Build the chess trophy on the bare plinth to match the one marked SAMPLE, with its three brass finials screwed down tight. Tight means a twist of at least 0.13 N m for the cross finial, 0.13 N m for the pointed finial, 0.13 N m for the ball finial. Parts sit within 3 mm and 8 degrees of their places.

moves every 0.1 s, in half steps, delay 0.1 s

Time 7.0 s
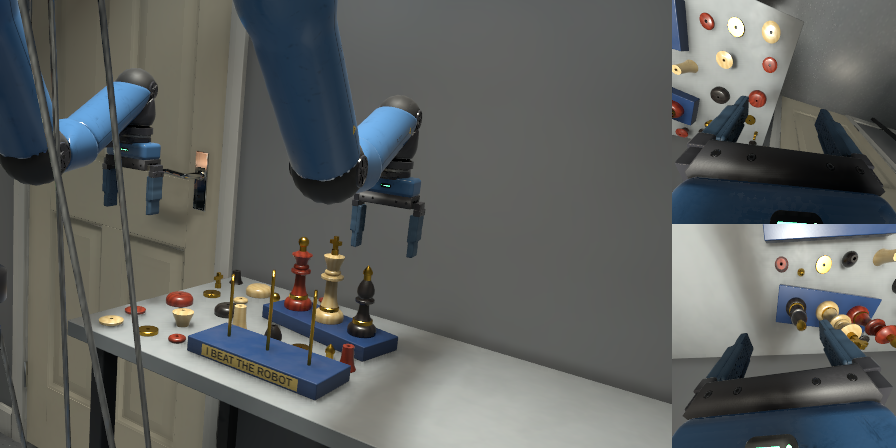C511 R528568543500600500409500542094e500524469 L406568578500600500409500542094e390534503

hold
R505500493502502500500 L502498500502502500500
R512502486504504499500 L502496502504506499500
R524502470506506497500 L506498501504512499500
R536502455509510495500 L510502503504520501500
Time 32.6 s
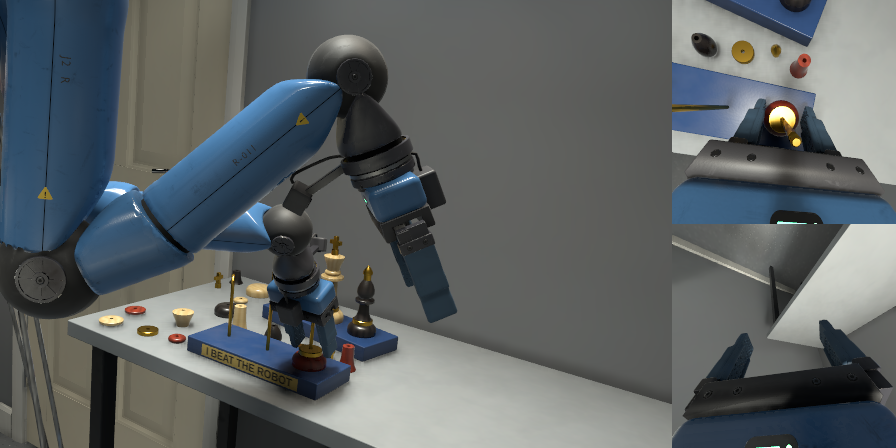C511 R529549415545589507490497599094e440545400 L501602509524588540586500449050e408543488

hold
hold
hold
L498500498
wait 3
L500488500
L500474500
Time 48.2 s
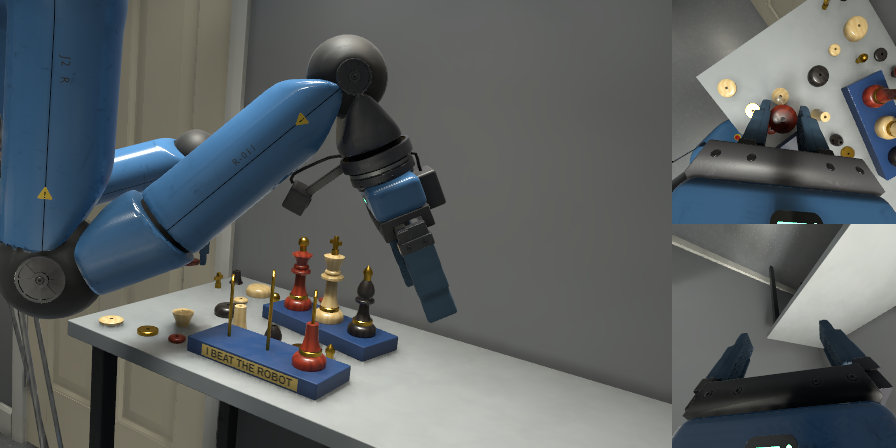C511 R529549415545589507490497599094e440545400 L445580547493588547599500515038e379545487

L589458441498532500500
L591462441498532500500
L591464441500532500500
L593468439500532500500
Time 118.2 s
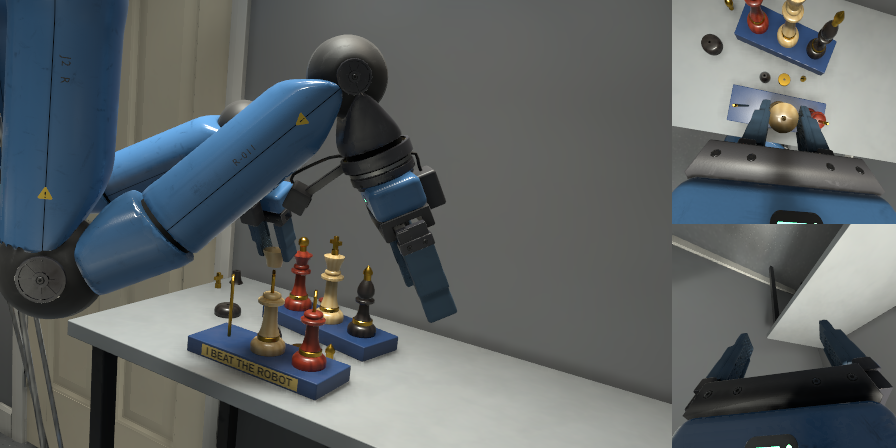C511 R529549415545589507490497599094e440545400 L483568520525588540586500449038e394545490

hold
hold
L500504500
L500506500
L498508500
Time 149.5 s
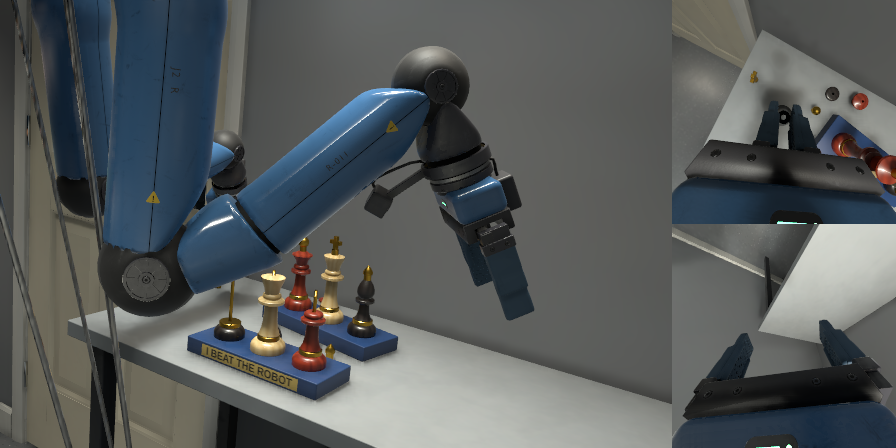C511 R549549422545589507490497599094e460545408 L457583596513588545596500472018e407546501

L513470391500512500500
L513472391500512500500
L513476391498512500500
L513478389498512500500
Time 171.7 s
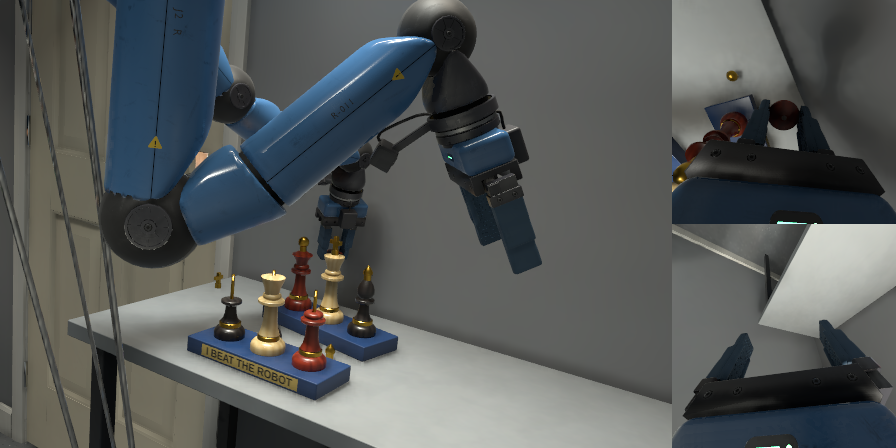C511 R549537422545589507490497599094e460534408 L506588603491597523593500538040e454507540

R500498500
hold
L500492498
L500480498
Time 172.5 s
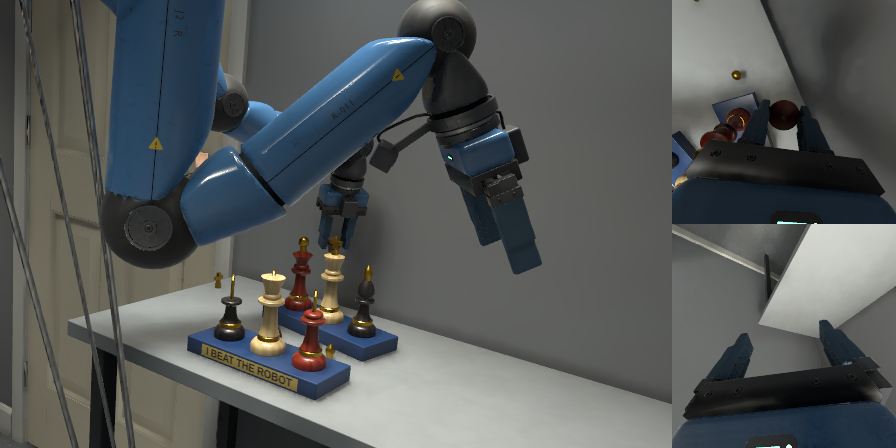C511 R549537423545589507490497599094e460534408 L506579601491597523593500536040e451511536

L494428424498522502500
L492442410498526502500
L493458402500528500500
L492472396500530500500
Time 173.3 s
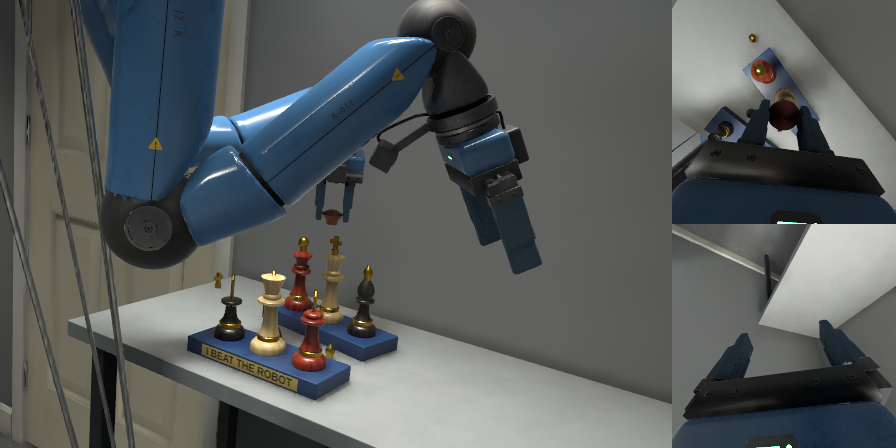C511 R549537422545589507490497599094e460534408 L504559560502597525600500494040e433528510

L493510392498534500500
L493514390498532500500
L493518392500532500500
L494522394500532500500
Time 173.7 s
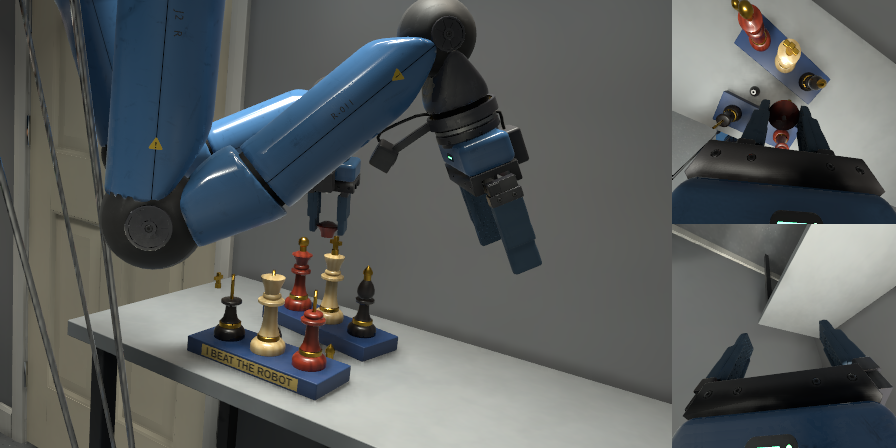C511 R549537422545589507490497599094e460534408 L502562536507597523595500470040e424532502

L492526398498530500500
L493530406498528500500
L495532422498524500500
L496530440498518500500
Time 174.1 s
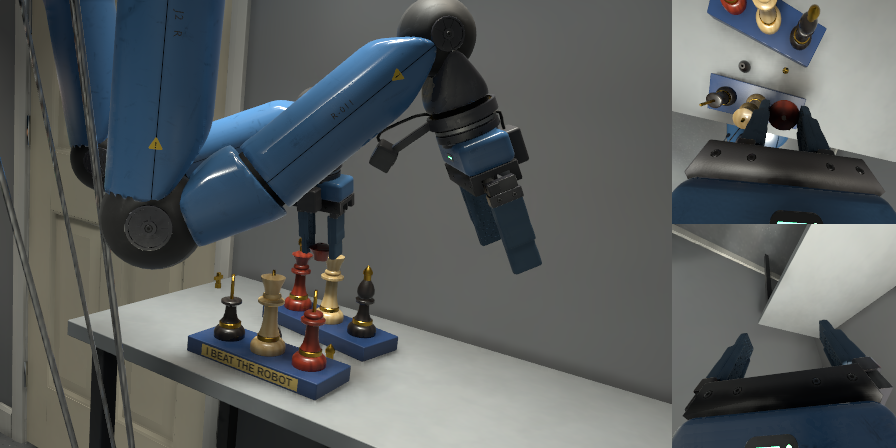C511 R549537422545589507490497599094e460534408 L501567517512597522588500452040e418533498

L499528460498512500500
L499522480
L499514492500502500500
L500508498
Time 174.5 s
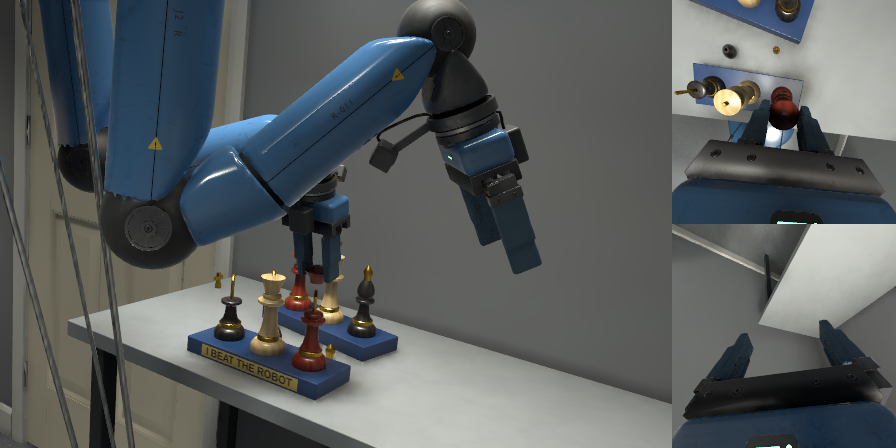C511 R549537422545589507490497599094e460534408 L500573507513597520582500443040e414533497

hold
L500500500
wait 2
L500502500
L500506500
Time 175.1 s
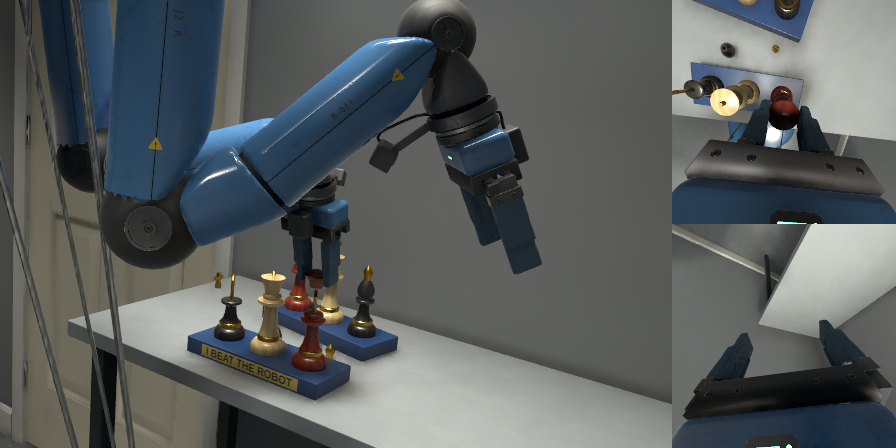C511 R549537422545589507490497599094e460534408 L500574507513597520582500443040e414533497

L500508500
L500506500
L500506500
L500506500
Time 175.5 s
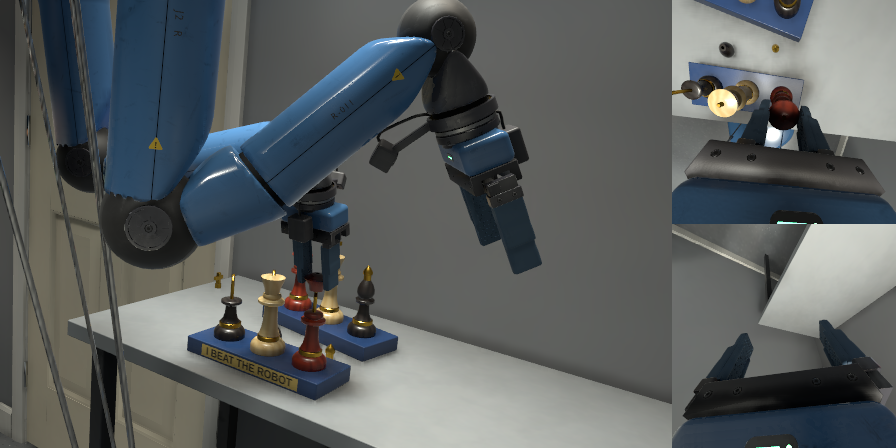C511 R549537422545589507490497599094e460534408 L500575507513597520582500443040e414533497

L500504500
hold
hold
L500508500
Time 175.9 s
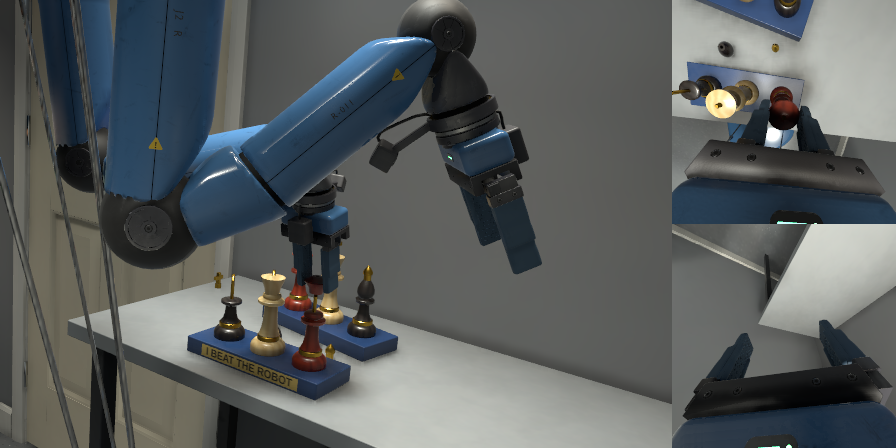C511 R549537422545589507490497599094e460534408 L500576507513597520582500443040e414533497

L500518500
L500528500
L498532500
L500526500
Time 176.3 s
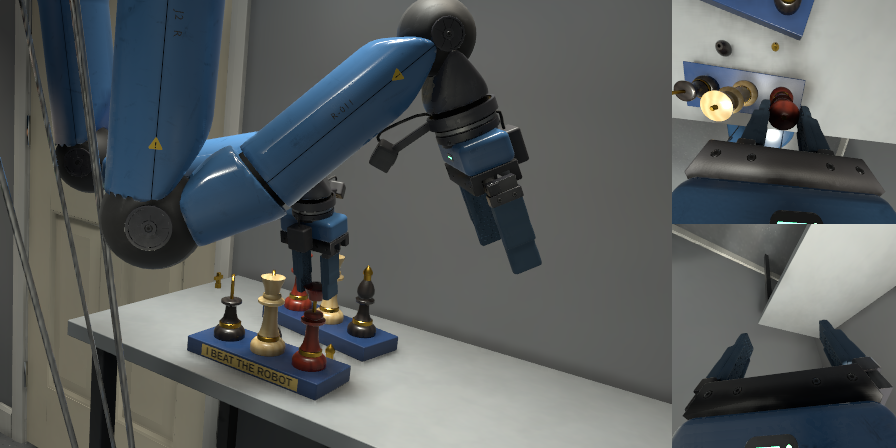C511 R549537422545589507490497599094e460534408 L500581507513597520582500443040e413534497

L500516500500500500514
L500506500
L500502500
L500500500
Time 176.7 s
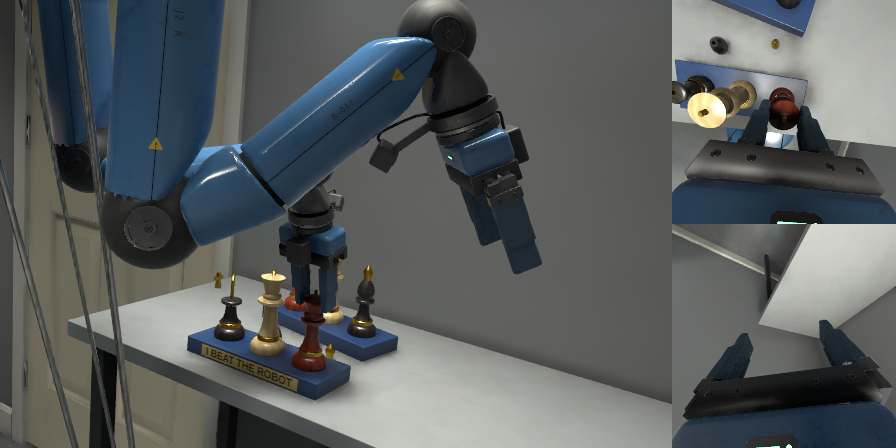C511 R549537422545589507490497599094e460534408 L500584507513597520582500443040e413534497

hold
hold
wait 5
L498500500
hold
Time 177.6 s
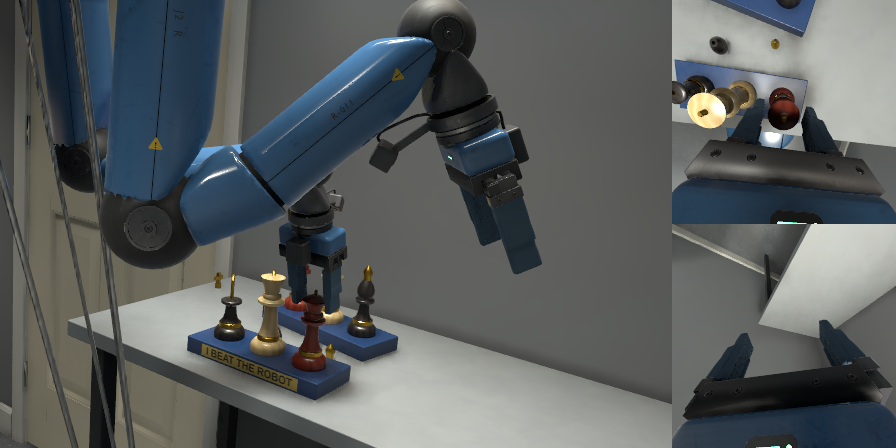C511 R549537422545589507490497599094e460534408 L500584507513597520582500443054e413534497

hold
hold
L500488500
L500472502
L499454504
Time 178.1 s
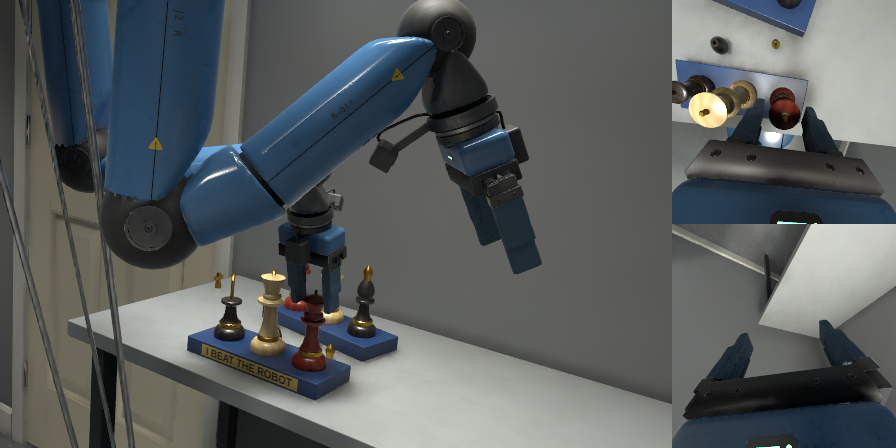C511 R549537422545589507490497599094e460534408 L500582507513597520582500443054e413534497

L493442511
L486448530500496500500
L477466552500492500494
L467492571500488500500
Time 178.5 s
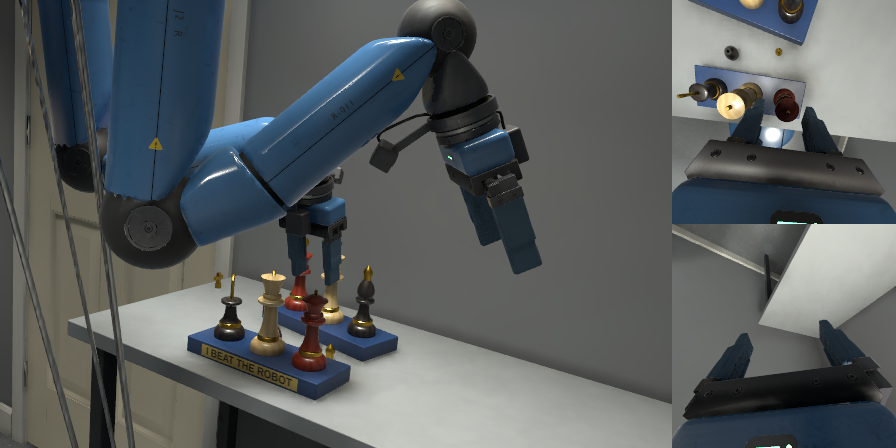C511 R549537422545589507490497599094e460534408 L499572511513597520583500444054e413534497

L459516584500486500500
L457538587500486500500
L461554582502486500500
L466568573502488500500
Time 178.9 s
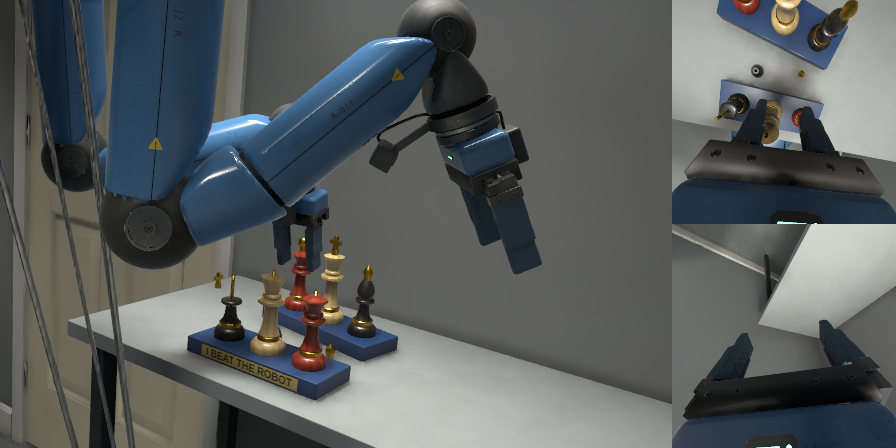C511 R549537422545589507490497599094e460534408 L491575528512597520588499452048e408534498

L470576565502490500500
L477580552502492502500
L483578537500494500500
L489566522
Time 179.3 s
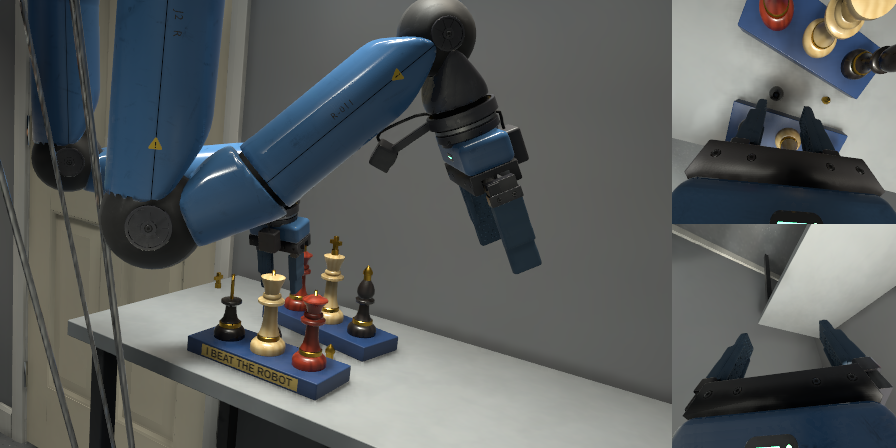C511 R549537422545589507490497599094e460534408 L484593543509597522592500460048e405534497

L493554511502498500500
L499538504
L500524500
hold
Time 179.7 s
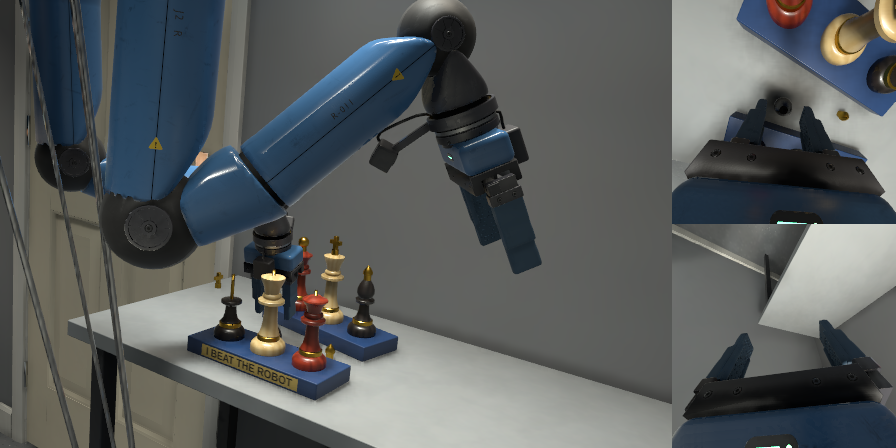C511 R549537422545589507490497599094e460534408 L482603546509597522592500461048e406534498

L500502500
hold
hold
L500506500
L500516498
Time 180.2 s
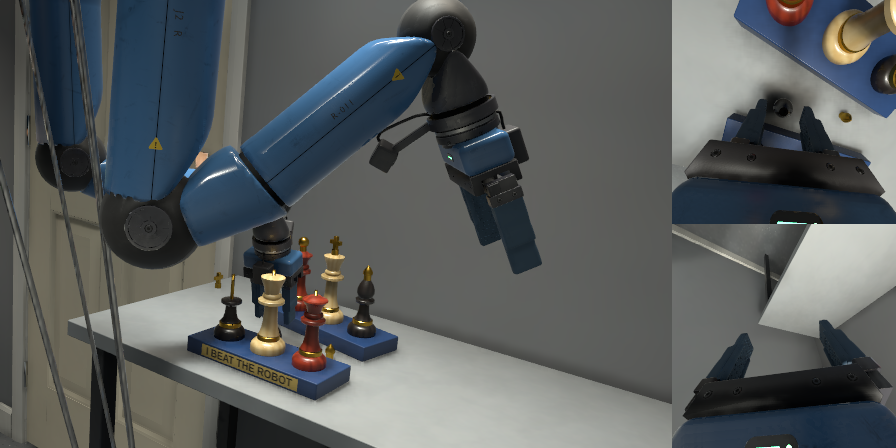C511 R549537422545589507490497599094e460534408 L482604546509597522592500461048e406534498

L500524498
L502530500
L500532500
L500530500
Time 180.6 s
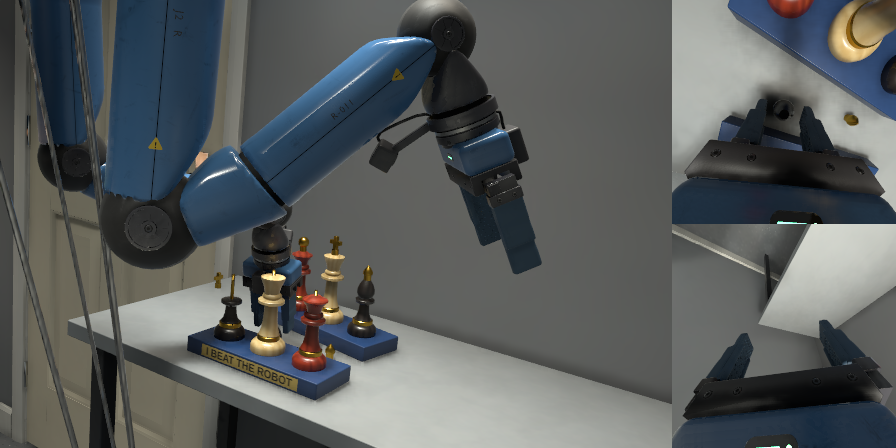C511 R549537422545589507490497599094e460534408 L483610546509597522592500461048e408534498

L500522500
L500514500500500500460
L500506500500500500460
L500502500500500500460
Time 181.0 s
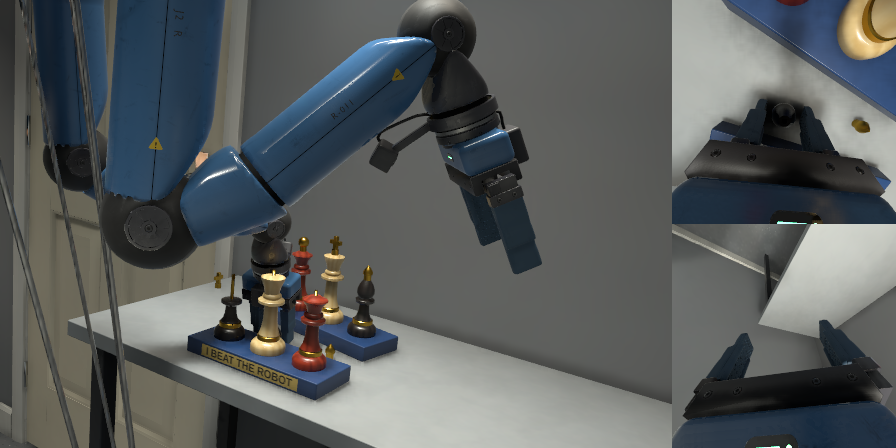C511 R549537422545589507490497599094e460534408 L483615546509597522592500461048e409534499

hold
L498500500500500500460
L498500500500500500467
hold
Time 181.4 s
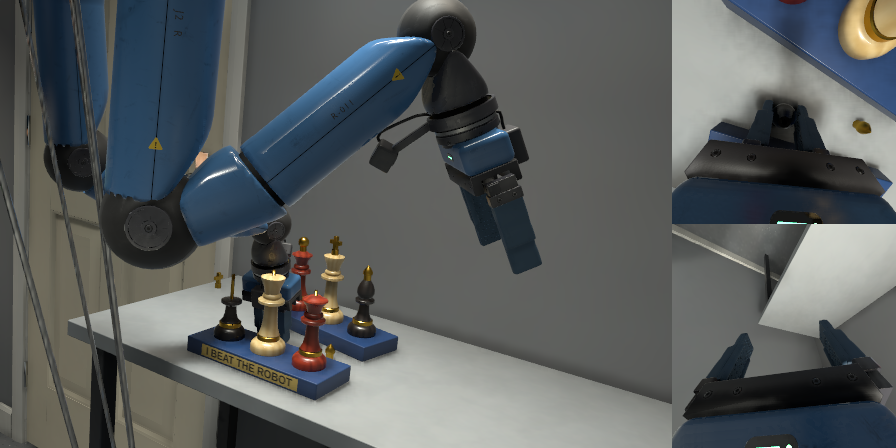C511 R549537422545589507490497599094e460534408 L482615546509597522592500461032e409534499

hold
hold
L500490498
L500476498
L498456498
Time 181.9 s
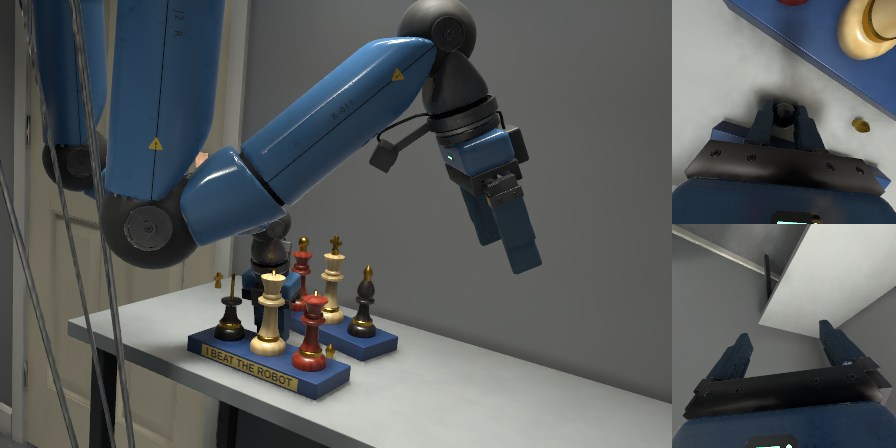C511 R549537422545589507490497599094e460534408 L482612545509597522592500461031e408534499

L495436497500502500500
L488418489
L479410483500504500500
L471408478500506500500
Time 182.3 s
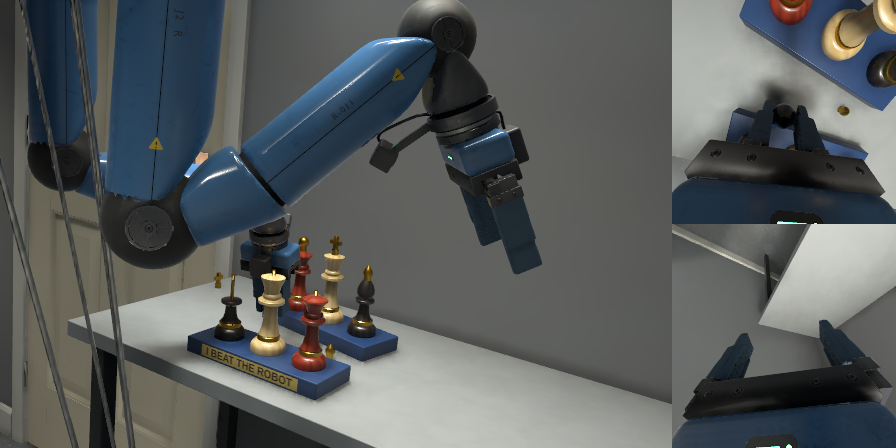C511 R549537422545589507490497599094e460534408 L481598544510597522592500460031e404534497

L464412473498508500500
L461422467498510502500
L459432465500510502500
L459450467500508500500
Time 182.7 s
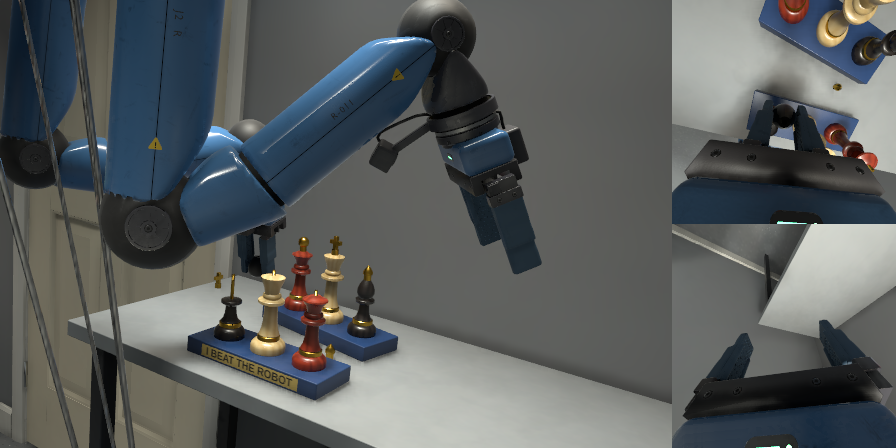C511 R549537422545589507490497599094e460534408 L473580537511597521589500454031e395533493

L461468469498508500500
L470492476498506502500
L479512483500504500500
L491520491
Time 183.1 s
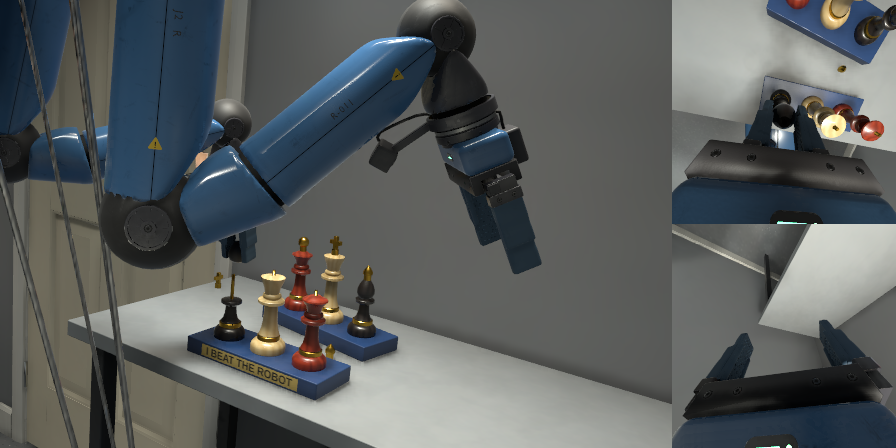C511 R549537422545589507490497599094e460534408 L465575531512597520586500449031e385531489

L497516496500502500500
L500510500
hold
L500502500
